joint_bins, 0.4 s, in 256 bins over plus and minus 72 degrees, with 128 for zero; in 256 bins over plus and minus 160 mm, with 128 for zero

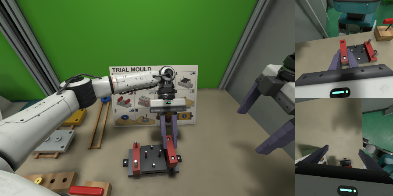R joints 111 38 -96 97 -72 95 -41, 461 -170 220, 0 0 -100, -99 -16 0, 128. L joints 76 21 -81 69 -59 101 -102, 389 41 100, -65 -31 -70, -44 90 0, 26. Torso joints 382. Base. Camera 149 32 510, 71 29 -64, 38 -93 0

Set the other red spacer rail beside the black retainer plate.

128 128 128 128 128 128 128 255 123 127 126 124 124 125 123 32 128 128 128 128
